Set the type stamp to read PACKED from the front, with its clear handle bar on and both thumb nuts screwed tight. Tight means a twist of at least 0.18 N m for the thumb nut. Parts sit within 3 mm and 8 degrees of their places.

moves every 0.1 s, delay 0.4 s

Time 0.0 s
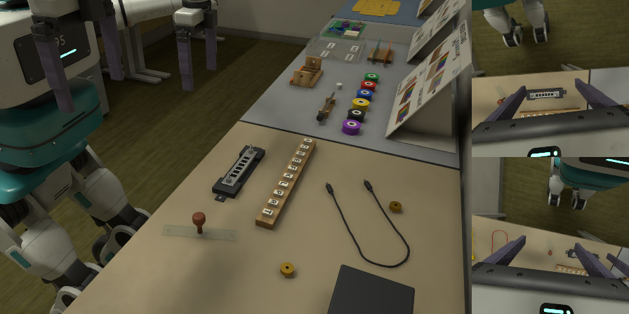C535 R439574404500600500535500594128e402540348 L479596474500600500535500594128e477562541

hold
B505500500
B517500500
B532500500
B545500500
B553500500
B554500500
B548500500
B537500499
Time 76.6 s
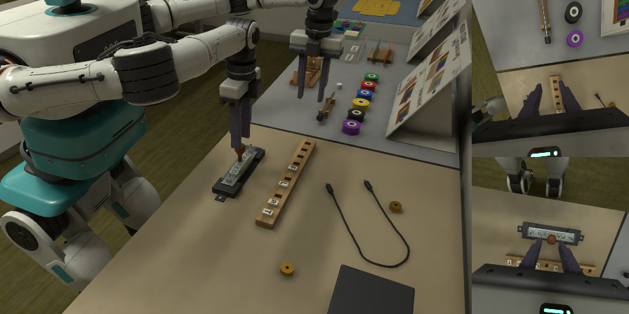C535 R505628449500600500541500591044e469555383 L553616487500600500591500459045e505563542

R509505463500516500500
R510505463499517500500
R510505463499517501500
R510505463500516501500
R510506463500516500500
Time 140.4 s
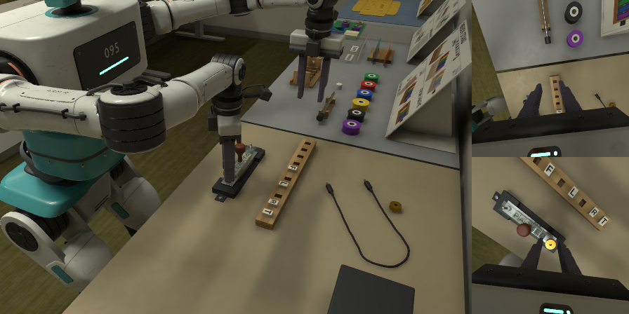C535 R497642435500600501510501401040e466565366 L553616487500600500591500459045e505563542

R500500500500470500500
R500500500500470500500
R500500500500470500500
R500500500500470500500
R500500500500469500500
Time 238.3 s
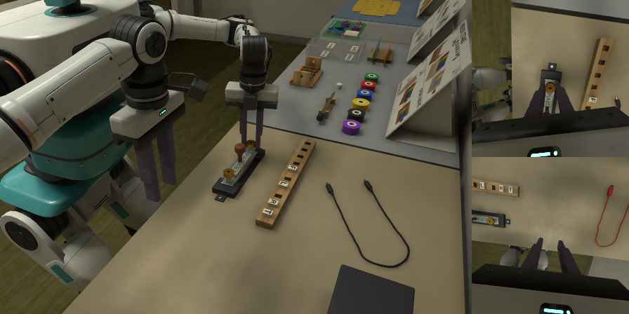C535 R469609379501600500458501409039e422560323 L512642467500600500597500477027e504587540

L500500500500539500500
L500500500500539500500
L500500500500539500500
L500500500500539500500
L500500500500539500500
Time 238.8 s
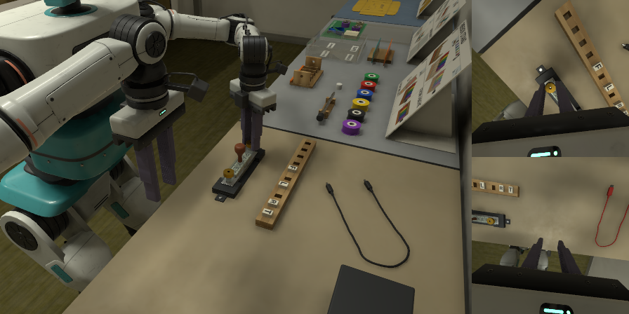C535 R469609379501600500458501409039e422560323 L512642467500600500556500417027e504586540

L500500500500540500500
L500500500500540500500
L500500500500539500500
L500500500500539500500
L500500500500539500500
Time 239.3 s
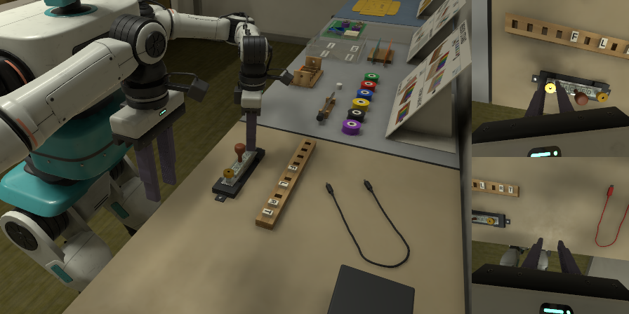C535 R469609379501600500458501409039e422560323 L512642466500600500485500401027e504585540

L500500500500531500500
L500500500500516500500
hold
hold
L500500500500500500515
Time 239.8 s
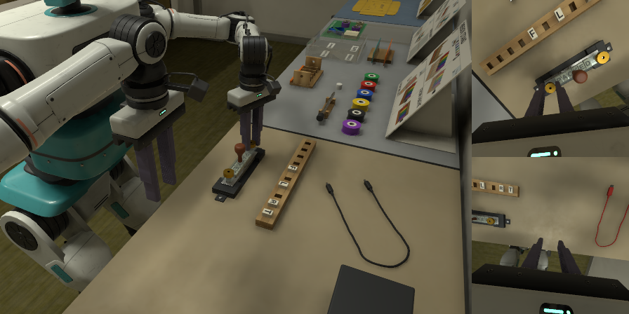C535 R469609379501600500458501409039e422560323 L512642466500600500421500438027e504585540

hold
hold
hold
hold
hold
hold
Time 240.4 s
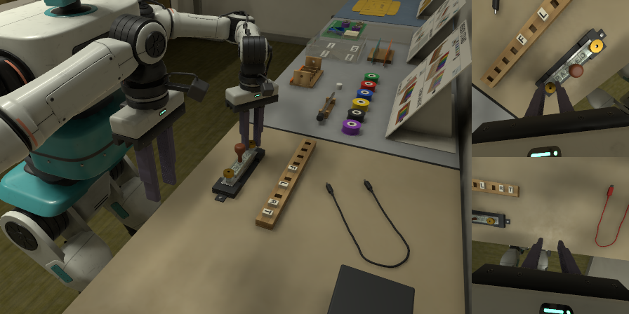C535 R469609379501600500458501409039e422560323 L512642466500600500413500450033e504585540

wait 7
L500500500500494500500
L500500500500482500500
L500500500500473500500
L500500500500470500500
L500500500500470500500
L500500500500470500500
L500500500500470500500
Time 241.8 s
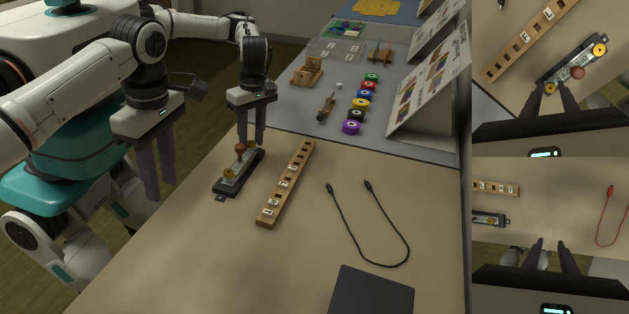C535 R469609379501600500458501409039e422560323 L512642466500600500417500444042e504585540

L500500500500470500500
L499500499500469500500
L499500499500469500500
L500500500500470500500
L501500501500470500500
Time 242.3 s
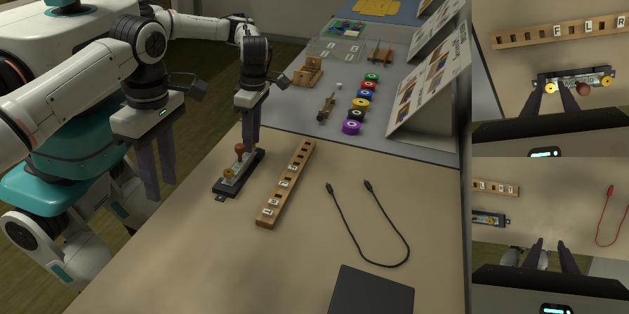C535 R469609379501600500458501409039e422560323 L513642466500600500466500406042e504586540

L501500501500470500500
L500500500500470500500
L499500500500470500500
L500500500501470500500
L500500500501470500500
